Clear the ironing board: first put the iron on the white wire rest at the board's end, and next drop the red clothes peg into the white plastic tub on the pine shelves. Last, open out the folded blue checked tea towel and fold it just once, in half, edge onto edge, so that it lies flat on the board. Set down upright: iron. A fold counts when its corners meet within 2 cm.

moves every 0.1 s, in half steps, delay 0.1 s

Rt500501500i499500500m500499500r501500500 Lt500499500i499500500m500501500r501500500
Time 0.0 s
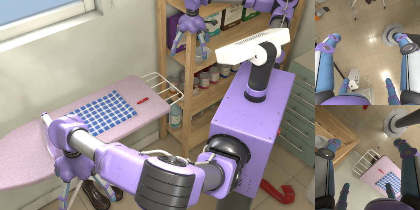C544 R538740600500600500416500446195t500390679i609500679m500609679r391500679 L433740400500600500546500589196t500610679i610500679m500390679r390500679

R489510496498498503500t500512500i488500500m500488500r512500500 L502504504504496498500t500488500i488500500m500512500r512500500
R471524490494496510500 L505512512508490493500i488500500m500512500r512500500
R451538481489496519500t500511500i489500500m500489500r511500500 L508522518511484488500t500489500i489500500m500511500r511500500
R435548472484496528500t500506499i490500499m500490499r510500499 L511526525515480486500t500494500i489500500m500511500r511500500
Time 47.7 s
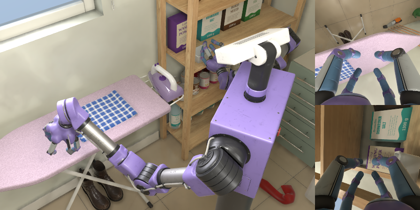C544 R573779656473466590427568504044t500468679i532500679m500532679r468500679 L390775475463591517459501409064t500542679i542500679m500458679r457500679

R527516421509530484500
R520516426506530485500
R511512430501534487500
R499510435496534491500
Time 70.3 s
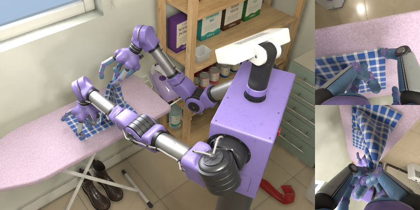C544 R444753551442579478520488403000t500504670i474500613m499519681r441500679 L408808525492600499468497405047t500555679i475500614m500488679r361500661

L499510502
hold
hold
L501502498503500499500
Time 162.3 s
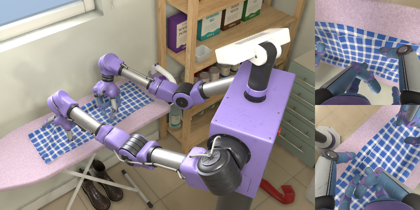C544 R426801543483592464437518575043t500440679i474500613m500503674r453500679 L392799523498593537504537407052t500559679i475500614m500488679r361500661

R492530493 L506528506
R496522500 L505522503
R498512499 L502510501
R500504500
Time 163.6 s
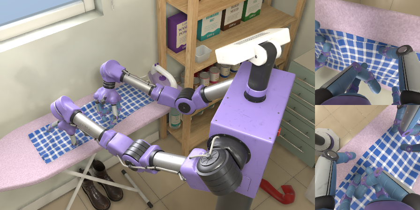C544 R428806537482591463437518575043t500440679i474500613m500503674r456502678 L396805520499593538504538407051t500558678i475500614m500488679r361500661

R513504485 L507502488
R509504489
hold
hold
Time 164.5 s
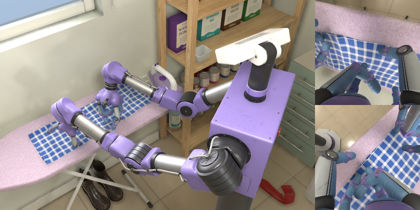C544 R430805535482591463437518575043t500440679i474500613m500503674r454501678 L397804518499593537504537407052t500559679i475500614m500488679r361500661

R516442521504502505500 L482442494501500505500
R521442531508502507500 L474442489500498507500
R526444538508500507500 L467444485501498510500
R528448544508500507500 L462446485501498510500
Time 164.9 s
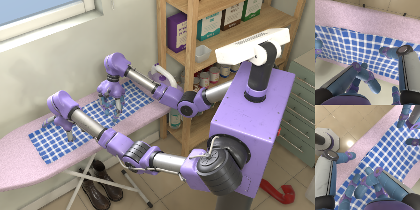C544 R433793539478591466437513576043t500440679i474500613m500503674r453500679 L393792517496592538503538408052t500559679i475500614m500488679r361500661

R530452548508502507500 L461454484501498510500
R533462551509502505500 L455464481502500508500
R534472557509500505500 L453474477502500508500
R534478561508500507500 L447478476501498510500
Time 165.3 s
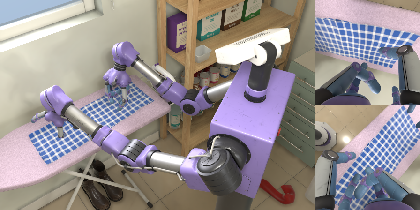C544 R440783549472592472437505578043t500440679i474500613m500503674r453500679 L384782513489591539501539408052t500559679i475500614m500488679r361500661

R536478562506500506500 L449482477501498510500
R537478560506502506500 L447482476502498508500
R535478559508502507500 L447482476502498508500
R535480559508500507500 L449480477501498510500
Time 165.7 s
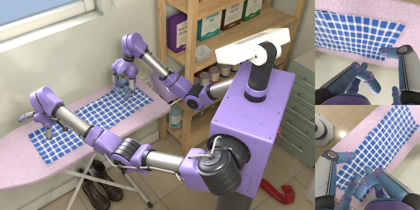C544 R447778563468592478438497578043t500440679i474500613m500503674r453500679 L373777508483590540500540409052t500559679i475500614m500488679r361500661

R532480556506500506500 L452484479499498509500
R527484546504500505500 L462488482500498507500
R519488534503502502500 L471488486
R511494518 L483494493501500503500
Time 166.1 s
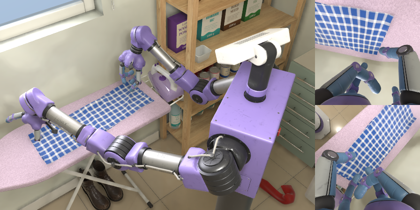C544 R454774575463591482438490578043t500440679i474500613m500503674r453500679 L362774503477589540498541409052t500559679i475500614m500488679r361500661

R503498506502500501500
hold
hold
R493492496t500509500i513500526m500518505r497500500 L500490500t500501500i512500524m500483502r541500518
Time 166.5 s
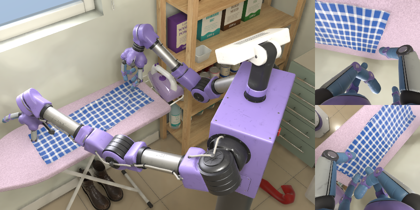C544 R455773577462591484439489578043t500440679i474500613m500503674r453500679 L360773502476588540498541409052t500559679i475500614m500488679r361500661

R487482490t500497500i560500560m500557505r485500500 L500480500t500510500i558500558m500444500r570500518
R483474486t500489500i586500561m500564504r478500500 L500474500i586500561r564500514
R480472486 L500474500
R484476488i551500514 L500474500t500503500i552500515m500481498
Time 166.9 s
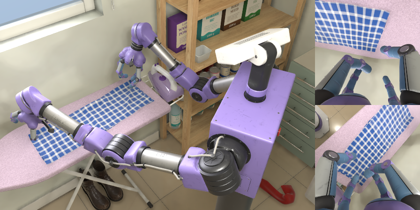C544 R453770575463591483439489578085t500439679i516500666m500544680r442500679 L360769502476588540498541409098t500567679i515500665m500449681r418500679

R489482491t500497500i525500503 L500480500i525500503m500493499
R495490497m500503500r498500500
hold
R500500500
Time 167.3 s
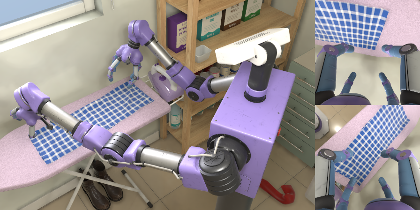C544 R451766574463591484439489578119t500431679i568500679m500569679r431500679 L360765502476588540498541409119t500569679i567500679m500431679r430500679

hold
hold
hold
hold
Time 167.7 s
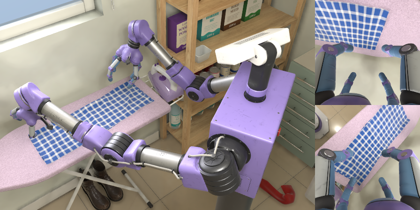C544 R451766574463591484439489578119t500430679i569500679m500569679r431500679 L360765502476588540498541409120t500569679i569500679m500430679r430500679

hold
hold
hold
hold
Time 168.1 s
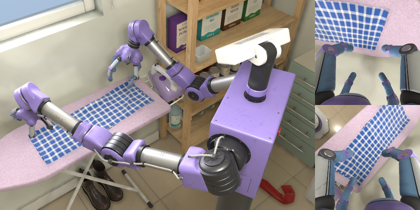C544 R451766574463591484439489578119t500430679i569500679m500569679r431500679 L360765502476588540498541409120t500569679i569500679m500430679r430500679

done
